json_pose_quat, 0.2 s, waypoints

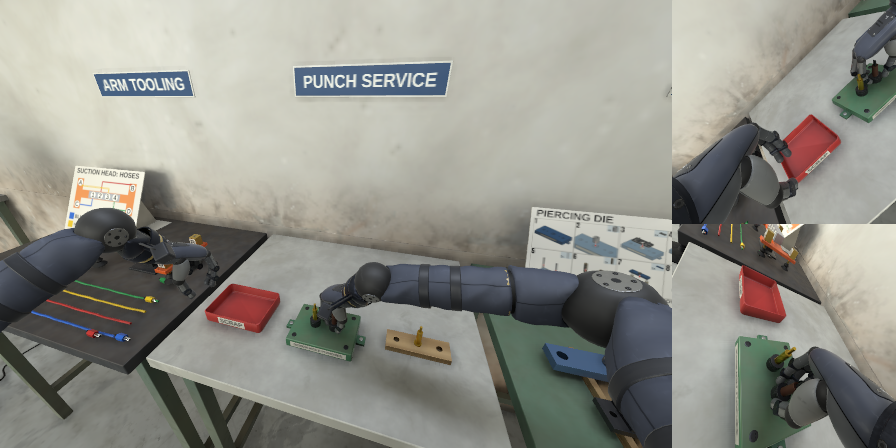R 571 37 46, 0 0 -100, 75 67 0, 20, tips 16 29 124, 22 64 126, 3 64 125, -12 57 122, -28 60 109. L 556 340 163, 0 0 -100, -93 38 0, 30, tips 15 -24 124, 24 -70 126, 6 -69 125, -10 -40 66, -21 -39 60. Base. Camera 141 6 547, 89 5 -46, 6 -100 0
{"right": {"position": [0.571, 0.037, 0.046], "rotation": [0.002, -0.409, -0.913, 0.000], "gripper": 0.020, "thumb": [0.016, 0.029, 0.124], "index": [0.022, 0.064, 0.126], "middle": [0.003, 0.064, 0.125], "ring": [-0.012, 0.057, 0.122], "little": [-0.028, 0.060, 0.109]}, "left": {"position": [0.556, 0.340, 0.163], "rotation": [0.001, 0.557, -0.830, 0.000], "gripper": 0.030, "thumb": [0.015, -0.024, 0.124], "index": [0.024, -0.070, 0.126], "middle": [0.006, -0.069, 0.125], "ring": [-0.010, -0.040, 0.066], "little": [-0.021, -0.039, 0.060]}, "base": [0.000, 0.000, 0.000]}

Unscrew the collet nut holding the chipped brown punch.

{"right": {"position": [0.571, 0.037, 0.045], "rotation": [0.000, -0.561, -0.828, 0.004], "gripper": 0.023, "thumb": [0.016, 0.027, 0.124], "index": [0.022, 0.067, 0.126], "middle": [0.003, 0.067, 0.125], "ring": [-0.012, 0.060, 0.122], "little": [-0.028, 0.063, 0.109]}, "left": {"index": [0.024, -0.070, 0.125], "middle": [0.006, -0.070, 0.125], "ring": [-0.011, -0.040, 0.066], "little": [-0.020, -0.039, 0.060]}}
